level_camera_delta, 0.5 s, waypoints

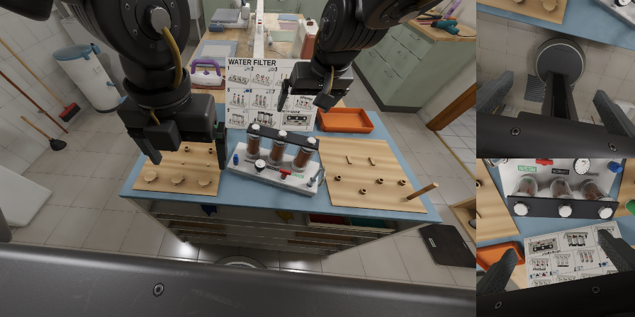R 171 280 377, 1 95 31, -100 0 3, 110. L -88 247 182, 0 100 0, 100 0 -8, 110. Camera 1467, 0 80 60, 100 0 0

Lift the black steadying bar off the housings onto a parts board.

R480507563513499500500 L501500502500500500500
